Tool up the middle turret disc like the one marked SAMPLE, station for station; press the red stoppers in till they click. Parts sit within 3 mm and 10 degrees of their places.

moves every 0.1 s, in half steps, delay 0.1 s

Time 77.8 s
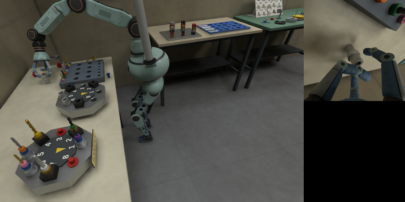C539 R312630490504589455508454411048t500528602i530517646m470517647e386533532

R500474500
R500460500
R502452501
R500446500
R500448500
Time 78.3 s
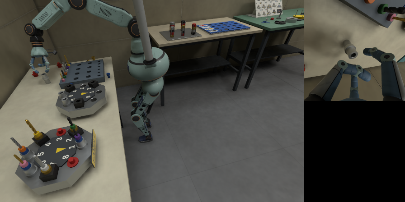C539 R312620491504589455508455411048t500528602i530517646m470517647e388529533

R500468500
hold
R500500500
hold
R501500498502500501500t500489518i495497500m506497500
R498498490515500500500t500455541i496498500m505498499
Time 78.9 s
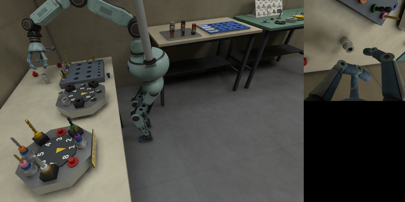C539 R312615491504589455508455411048t500528602i530517646m470517647e390526533

R497496483530500501500t500448540
R497502483542500504500t500459525m501499500
R497508488548502505500t500477508i499500500
R498514490544502505500
R499518493538502504500
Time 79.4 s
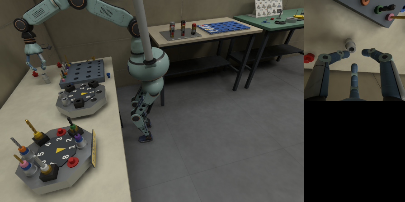C539 R312615488503597477509477403038t500478645i526515646m475515646e390529524

R499518497523502502500t500498501
R500514500
R500508500502500501500
R500502500
hold
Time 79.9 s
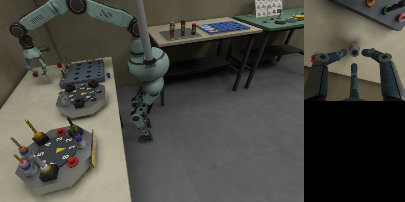C539 R311619488500600500507500400042t500471647i525515646m474514647e390533518

hold
R498512499
R498524499
R498532499
R500532500
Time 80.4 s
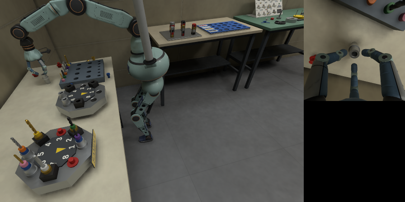C539 R311622488500600500507500400042t500471647i525515646m474514647e389534518

R500530500
R500522500
hold
hold
R500500500
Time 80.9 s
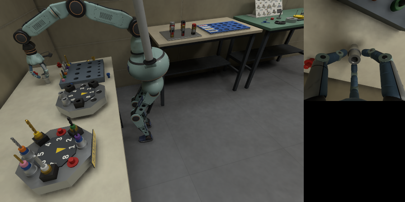C539 R311628488500600500507500400042t500471647i525515646m474514647e388537517

hold
Rt500506500i496498500m505498500
hold
Rt500506500i496498500m505498500
Rt500506500i496498500m505497500
Rt500506500i496498500m505497500
Rt500503500i496498501m505497500
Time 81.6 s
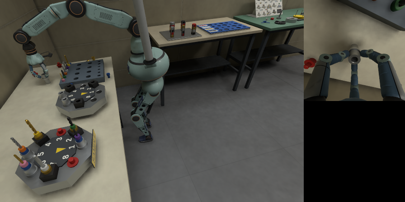C539 R311628488500600500507500400031t500478647i521512646m480512647e388537517

Rt500500499i501500500m505497499
Rt500503499i499498499m502499499
Rt500515494i486491492m514492492
Rt500523489i475486485m523487485
Rt500523488i474485484m524486484
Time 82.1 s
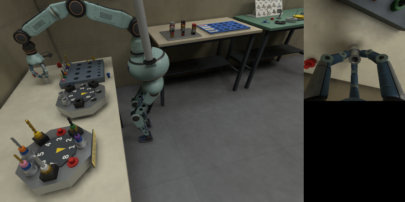C539 R311628488500600500507500400025t500480647i519511646m484510647e388537517

Rt500521489
Ri476484485
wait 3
R501494498
R503470499
R505442498
R518416491t500523487i473482482m526484482
